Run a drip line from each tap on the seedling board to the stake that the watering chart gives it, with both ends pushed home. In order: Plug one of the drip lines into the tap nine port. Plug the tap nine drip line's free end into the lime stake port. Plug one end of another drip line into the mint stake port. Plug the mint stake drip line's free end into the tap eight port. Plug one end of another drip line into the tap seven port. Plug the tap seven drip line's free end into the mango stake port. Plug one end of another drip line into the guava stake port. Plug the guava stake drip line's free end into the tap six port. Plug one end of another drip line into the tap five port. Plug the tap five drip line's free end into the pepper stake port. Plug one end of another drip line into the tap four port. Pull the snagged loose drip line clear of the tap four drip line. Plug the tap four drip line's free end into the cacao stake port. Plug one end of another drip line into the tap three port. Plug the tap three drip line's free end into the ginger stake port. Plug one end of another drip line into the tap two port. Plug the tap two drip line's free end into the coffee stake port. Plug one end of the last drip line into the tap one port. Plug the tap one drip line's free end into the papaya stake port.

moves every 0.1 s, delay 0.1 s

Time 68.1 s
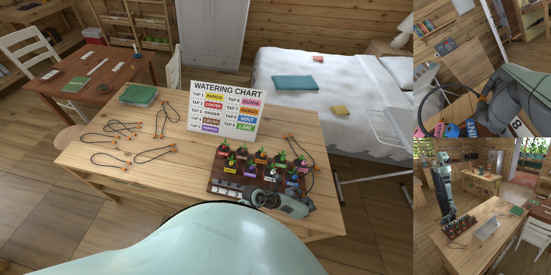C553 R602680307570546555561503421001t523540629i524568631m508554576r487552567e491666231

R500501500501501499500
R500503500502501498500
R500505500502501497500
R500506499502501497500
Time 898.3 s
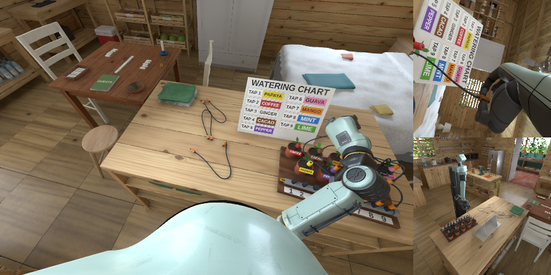C553 R626614347580527554450478584000t520541629i527567630m508554576r487552567e539658261

R508523509499496495500
R505518507499497496500
R503513505499498498500
R501507502500499499500
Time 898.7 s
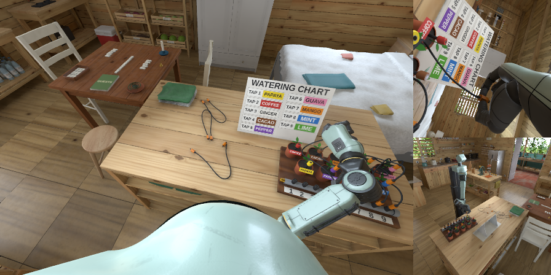C553 R630624352578521559443484580000t520541629i527567630m508554576r487552567e539658261

hold
hold
R500499500499500500500
hold
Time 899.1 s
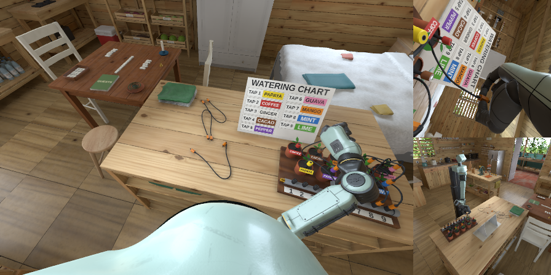C553 R630626352577520560442485580000t520541629i527567630m508554576r487552567e539658261

hold
R500502500
R500505501t504514493i500487493
R500508502499499499500t504513494i500488494
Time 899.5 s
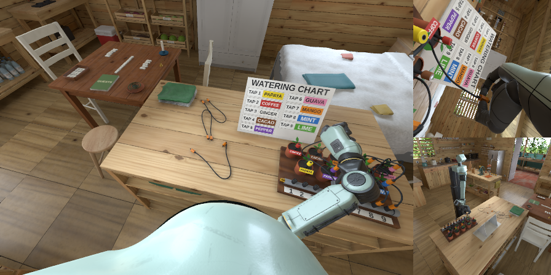C553 R630626352577521560442485580000t520541629i527567630m508554576r487552567e539658261

R500509503t504512494i499489494
R500512503498500498500
R499514503498500498500t504512495i500489495
R499514503498499498500i502490495
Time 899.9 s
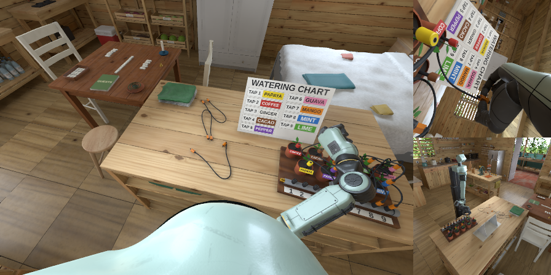C553 R630631353577520560441488580001t520541629i525567630m508554576r487552567e538658261

R499514504t503512495
R499515504499500498500
R499515504498500498500
R499515503
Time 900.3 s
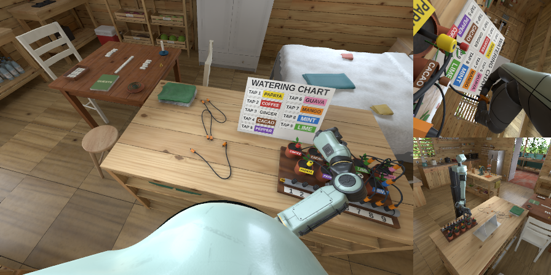C553 R630637355577519560440492580001t521540629i526567631m508554576r487552567e536659261

R500515502499500499500
R501514502
R500514501
R500513501
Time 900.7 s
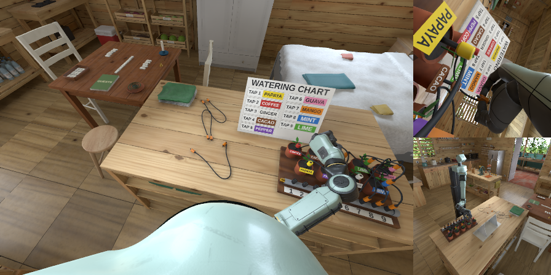C553 R630644356578519560440494580001t521540629i526567631m508554576r487552567e534660260

R500510501
R500508501
R500506501
hold
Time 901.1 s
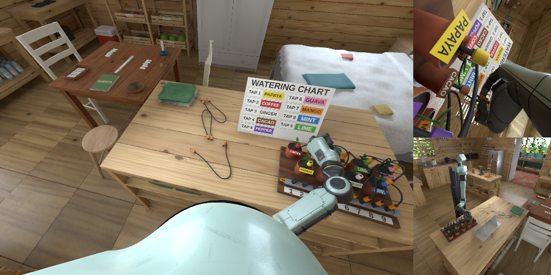C553 R630649357578519560440494580001t521540629i526567631m508554576r487552567e533660260

R500501500
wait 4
R500501499
R499502499
R499503499
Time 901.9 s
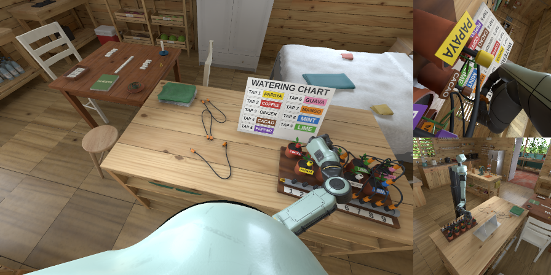C553 R630650357578519560440494580001t521540629i526567631m508554576r487552567e533660260

R499503499
R499504498
R499504498
R499503499
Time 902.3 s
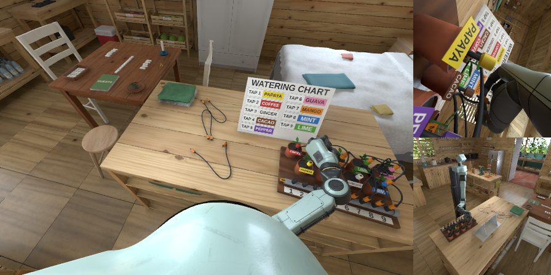C553 R630651356578519560440494580001t521540629i526567631m508554576r487552567e532661259

hold
R499501500
hold
hold
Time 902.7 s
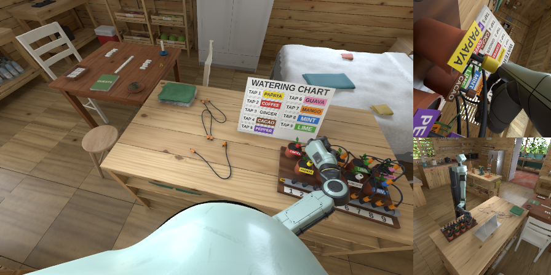C553 R630652356578519560440494580001t521540629i526567631m508554576r487552567e532661259

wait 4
R501500499
hold
R502501500
hold
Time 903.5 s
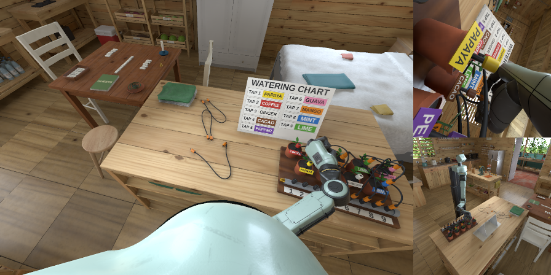C553 R630652356578519560440494580001t521540629i526567631m508554576r487552567e532661259

hold
R500501500
hold
R500502500
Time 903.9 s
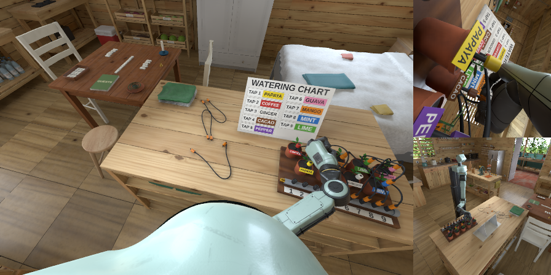C553 R630653356578519560440494580001t521540629i526567631m508554576r487552567e532661259

hold
R499501500
R500502500
hold
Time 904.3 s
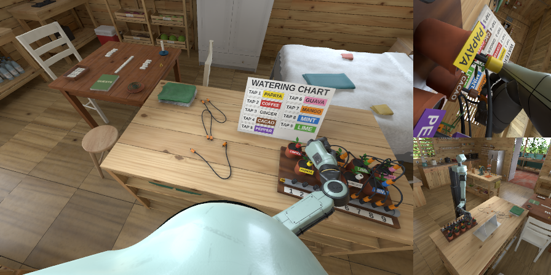C553 R630653356578519560440494580001t521541629i526567631m508554576r487552567e532661259

R500502500
R500503500
hold
R500500500
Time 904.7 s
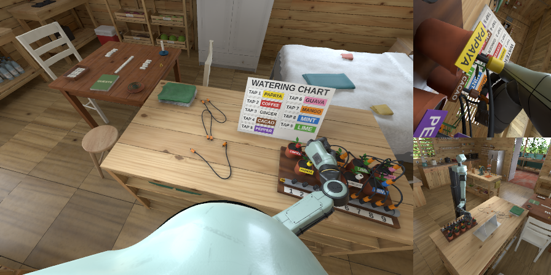C553 R630654356578519560440494580001t520541629i526567631m508554576r487552567e532661259

hold
hold
hold
hold
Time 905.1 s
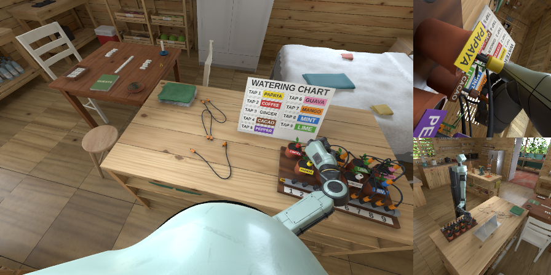C553 R630653356578519560440494580001t521541629i526567631m508554576r487552567e532661259

hold
Rt502511495
Rt502510495i500491495
R500501499t502509496i500492496
R499501499499500501500
Rt502509496
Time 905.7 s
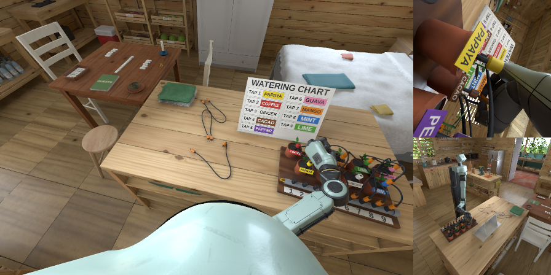C553 R630654356578519560440494580001t520540629i525567631m508554576r487552567e532661259

R499501499499500500500
R499501499499500500500t502508496
R499501499499500501500t502508497
R499501499498499501500
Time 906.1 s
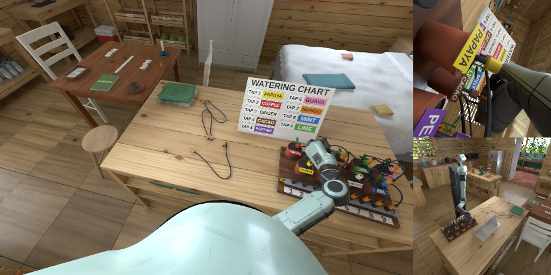C553 R630654355578521559440495580001t520540629i524567631m508554576r487552567e532661259

R499501498
R499501498499500501500i502492496
hold
R498502499
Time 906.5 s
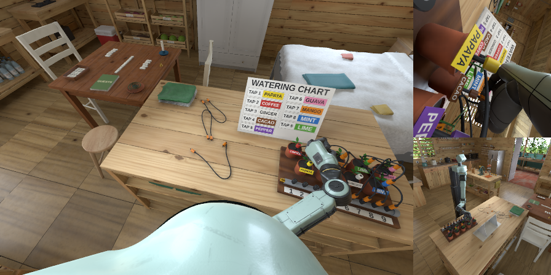C553 R630654355577523559440495580001t520540629i525567631m508554576r487552567e532661259

R499501499499500500500
hold
R499501499
hold
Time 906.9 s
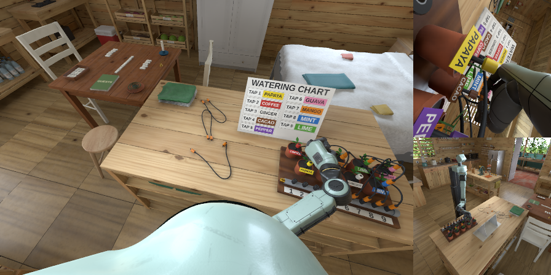C553 R630654355577524559440496580001t520540629i525567632m508554576r487552567e532661259

hold
R500502499
hold
R499501498
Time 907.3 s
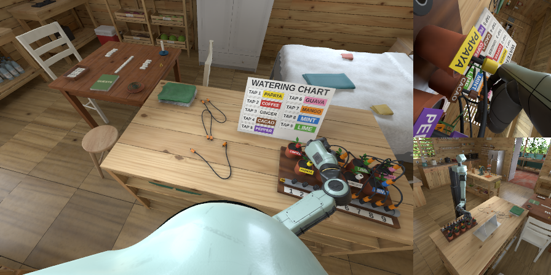C553 R629654355577524559440496580001t520540629i525568632m508554576r487552567e532661259

R499502498
R499502498
hold
R499502498
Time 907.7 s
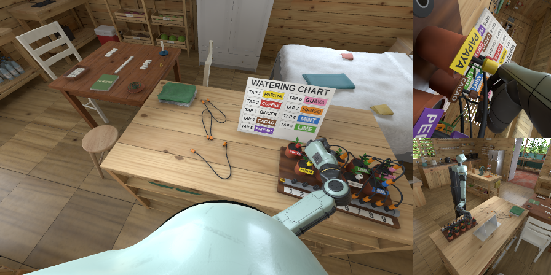C553 R629654355577524559440496580001t520541629i525568632m508554576r487552567e532661259

R499502497
hold
hold
Rt501507497
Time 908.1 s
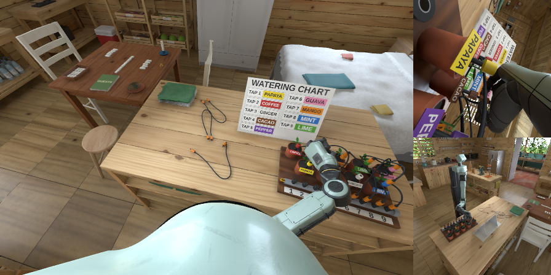C553 R629654354577524559440496580001t520541629i525568632m508554576r487552567e532661258

hold
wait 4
Rt501509496i501489493m500500501r500499501
Rt503515493i503484490m500499502
R499502499t503519490i504480486m500500501
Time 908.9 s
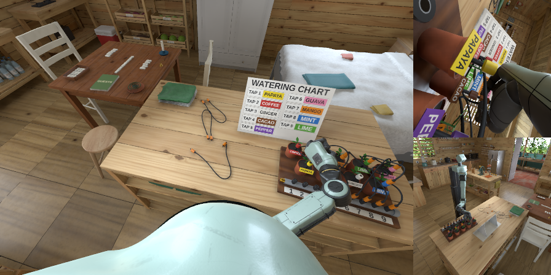C553 R629654354577524559440496580001t520541629i524568631m508554576r487551568e532661258

hold
R500501499m500500499r500500499
Ri504480487m500500499
R500501499r500501499
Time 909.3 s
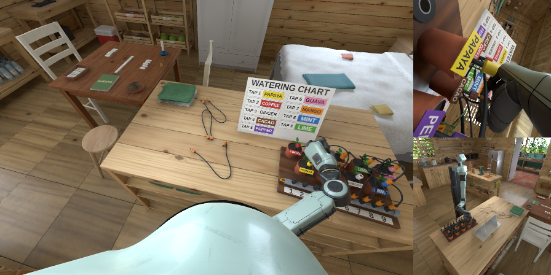C553 R629654354577524559440496580000t519542629i525567631m508554576r487551568e532661258

R500502499
R500503498
R500504498
hold
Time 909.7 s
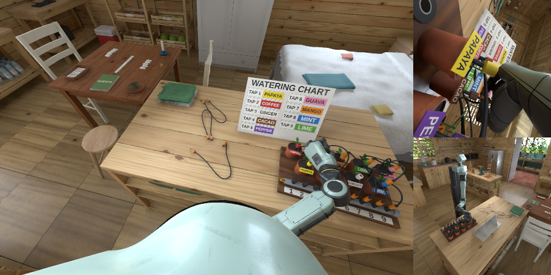C553 R629654354577524559440496580000t518542628i525568631m508554576r487552567e532661258

R500504498
R500505498
hold
R500506498
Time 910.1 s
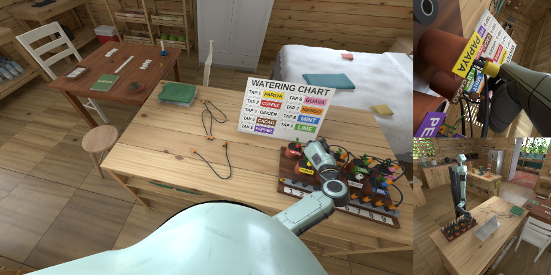C553 R629655355577524559440496580000t518542628i525568631m508554576r487552567e531661258

hold
R501506498
hold
Rt507517492
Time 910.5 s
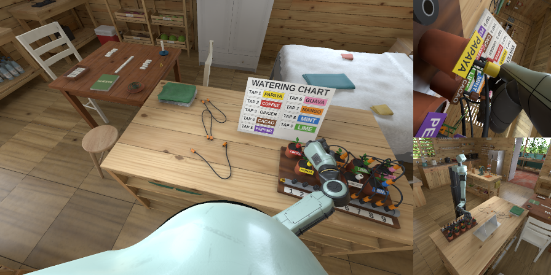C553 R629655355577524559440496580000t517543628i525568631m508554576r487552567e532661258

hold
hold
R501506498501500502500
R501505498502500504500
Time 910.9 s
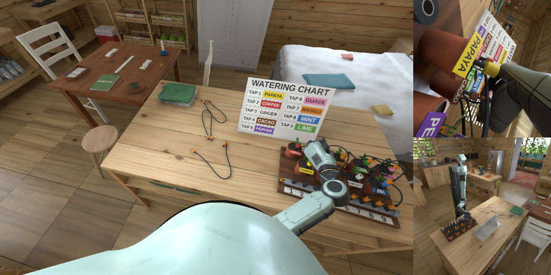C553 R629655355577524559440495580000t518543628i525568631m508554576r487552567e532661258

R501506498503499505500
R501506498503499505500
R501505498503500505500
R502505499504500505500
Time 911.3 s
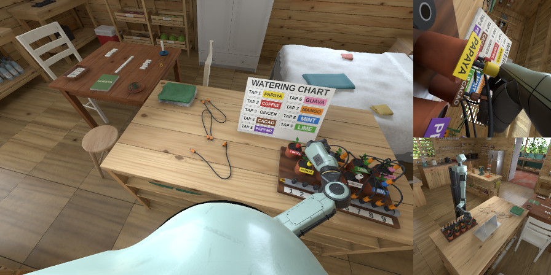C553 R629655354575526561440487579000t518542628i525568631m508554576r487552567e532661258

R501506499503500505500
R501506498502500504500
hold
hold
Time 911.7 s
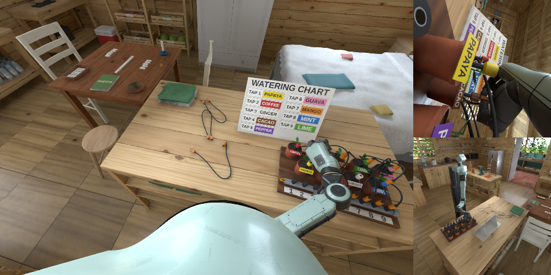C553 R629655354573528562441480578000t518543628i525568631m508554576r487552567e533661258

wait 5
Rt504509497i502489494
R500504499t500501500i500499500
Rt500499500i499500500
R501502499i499500500
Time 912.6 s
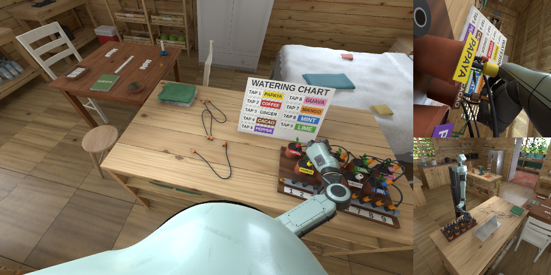C553 R629655354573528562442480579000t517542629i525568631m508554576r487552567e533661258

R501500500t501499499i500500499
Rt501499500
Rt501495500i501504499m500500501r500500501
Rt503491500i500510498m500499506r500498505
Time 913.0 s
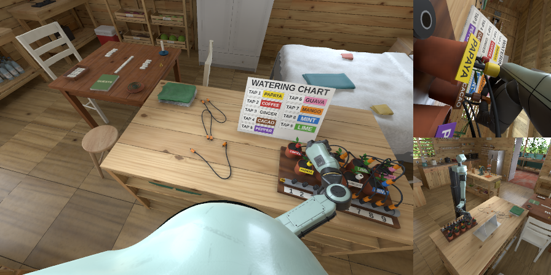C553 R629656354573529562442480579003t518540628i524570632m508554576r487552567e532661258

Rt504493500i499510499m500498509r500499506
Rt503498500i498505500m500498509r500499506
Rt502502500i499500500m500500507r500499506
Rr500498505
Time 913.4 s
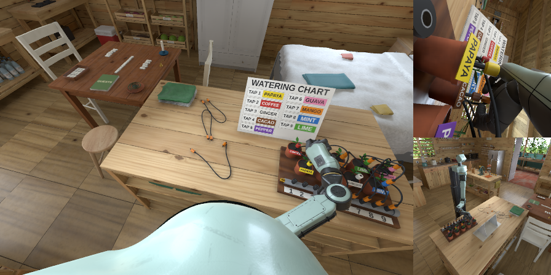C553 R629656354573528562442480579014t521533629i524580630m508552585r487551573e532661258

Ri500499500m500501503r500498504
R500499500499500501500
R499498500498500502500r500500502
R499496501497499503500r500500501
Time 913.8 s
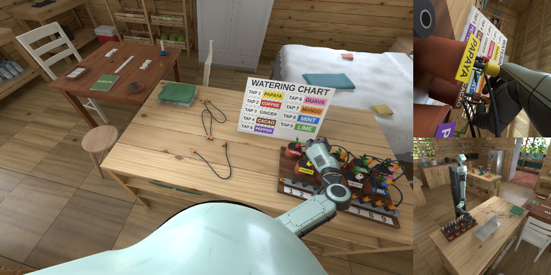C553 R629656354573529562442480579012t522535628i523579630m508553589r487548579e532661258

R500496501495499503500
R501495500494499504500
R500495500493499505500
R500494500493498506500
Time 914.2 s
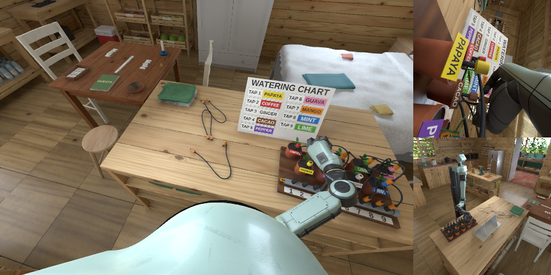C553 R629654354571537560442482579011t522535628i523579630m508553590r487548580e535660259

R500495500492498506500
R501495500492499506500
R500495501493499506500
R500495501493498505500
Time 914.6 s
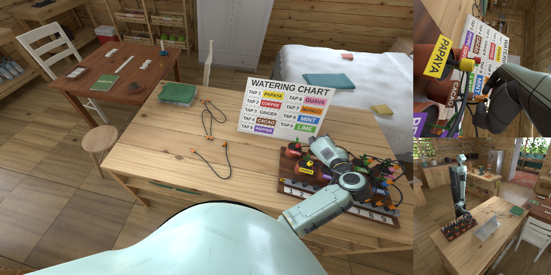C553 R629653354566550557441486580011t522535628i523579630m508553590r487548580e541657262

R500496500492498505500
R500497500492499506500
R500497500492499506500
R500496501492498506500
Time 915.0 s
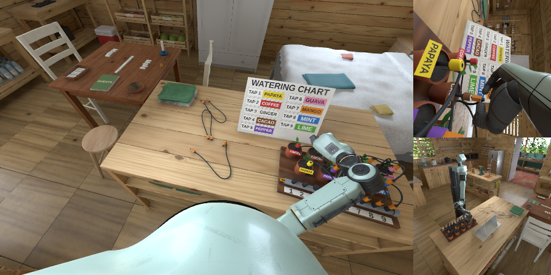C553 R629651354560561552440491580011t522535628i523579630m508553590r487548580e547653266

R500496501493498505500
R500497501494499504500
R500498501494499504500
R500498500496499503500
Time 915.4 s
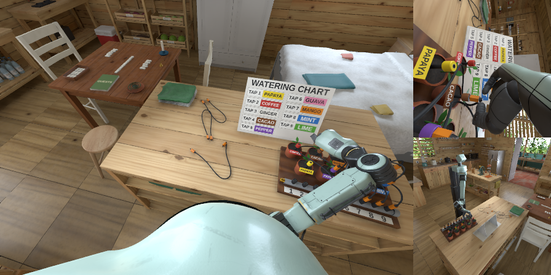C553 R629650354554570546439495579011t522535628i523579630m508553590r487548580e552649269

R500499500497500502500
hold
R500499500
hold
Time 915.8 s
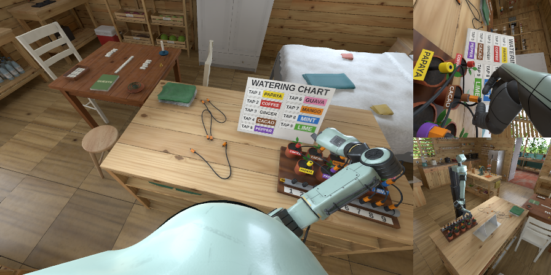C553 R629650354551574543439496579011t522535628i523579630m508553590r487548580e555647271

hold
R500500499t500503500i500497500
R501500498t500504500i500495500
R501499497
R500499497i501495500
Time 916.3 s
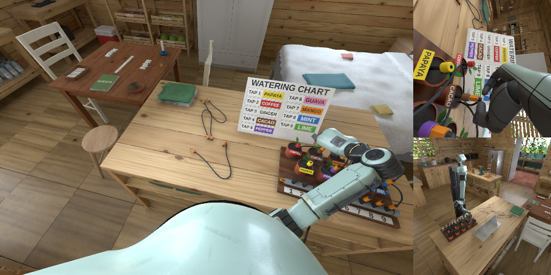C553 R629650353551574543439496579007t522538629i524575630m508553590r487548580e555647271

Rt500501500i501495500
Rt500501500i501495500
Rt500502500i500495500
Rt500503500i500495500
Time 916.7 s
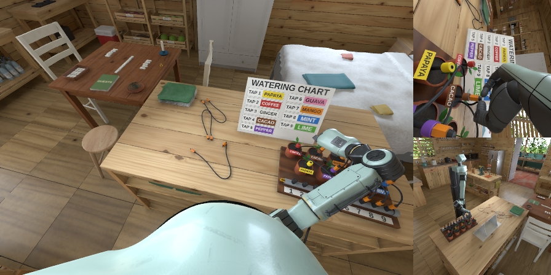C553 R629650353551574543439496579002t522540629i525569630m508553590r487548580e555647271

Rt500504500i500495500
Rt500504500i500501500
Rt500504500
Rt500504500
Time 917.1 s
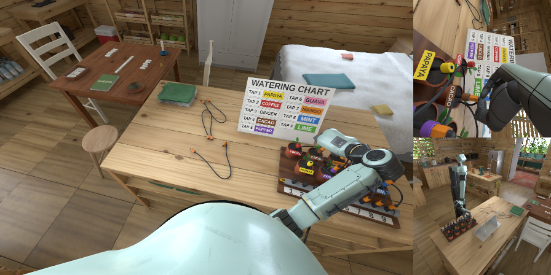C553 R629650353551574543439496579000t522544629i525567631m508553590r487548580e555647271

Rt500504500
Rt500504500
Rt500500499i500499500
Rt500502498i500496498m500500498r500500498
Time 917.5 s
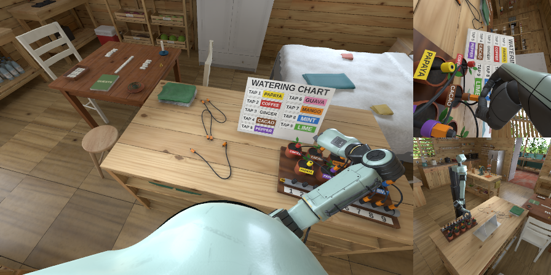C553 R629650353551574543439496579000t522548629i524569631m508553590r487548580e555647271

Ri501495498m500500496r500500497
Rt501504498r500500496
Ri501495498m500500496r500500496
R500501500t501505497i501494497m500500496r500500497
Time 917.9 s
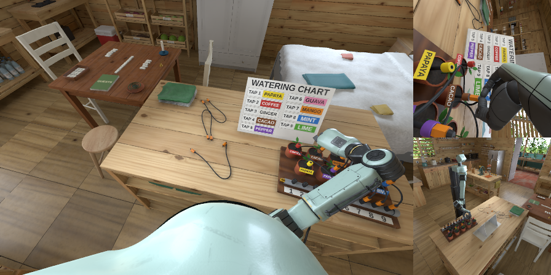C553 R629650353551574543439496579000t522547628i525568631m508553586r487548576e555647271

R500502501t501506497m500500496r500500497
R500503501t501507497i501493497m500500496r500501497
R500504501
R499505502i501493496m500500496r500501497
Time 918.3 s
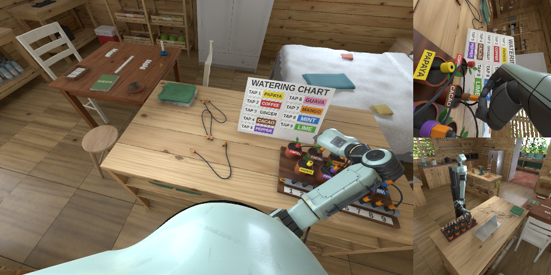C553 R629650353551574543439496579000t522547628i524568631m508553581r487549572e555647271

R499506502
R500506501m500501497r500501497
R500507501
R500508501
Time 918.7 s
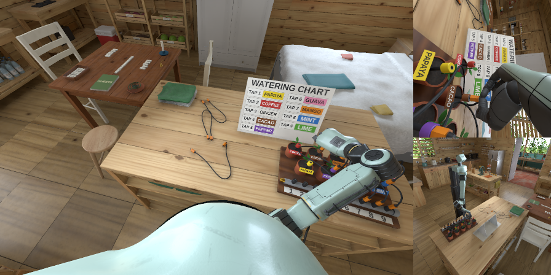C553 R629650354551574543439496579000t521547628i524568631m508554577r487550569e555647271

Rm500500499r500502499
R501509501
R501509501
hold
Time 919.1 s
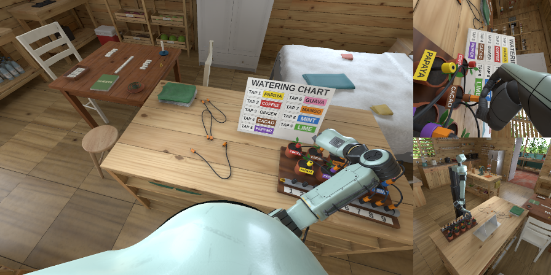C553 R629651354551574543439496579000t521547628i524568631m508554576r487552567e554647271

R500509501
R500510501
R500511501
R501511501
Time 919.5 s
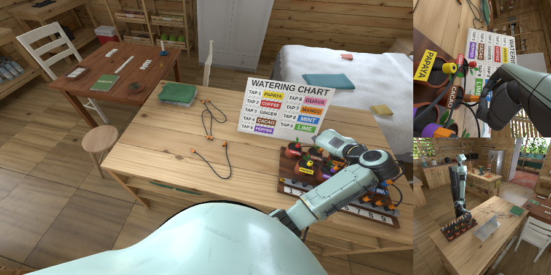C553 R629651354552574543439496579000t521547628i525568630m508554576r487552567e554647271

hold
hold
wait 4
R501508501t501504499i501496499
R501505501t500501500i500499500
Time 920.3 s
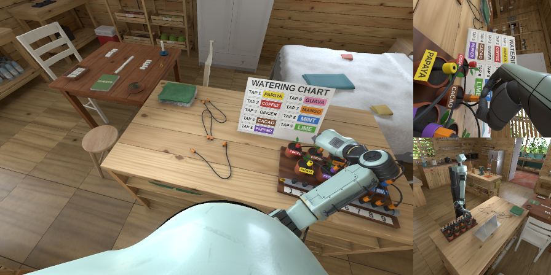C553 R629651354552574544439496579000t521547628i525568630m508554576r487552567e554647271

R501502501t500499500i500501500
R501499501
Rt500498500i500502500
R500498500t500498500i500502500
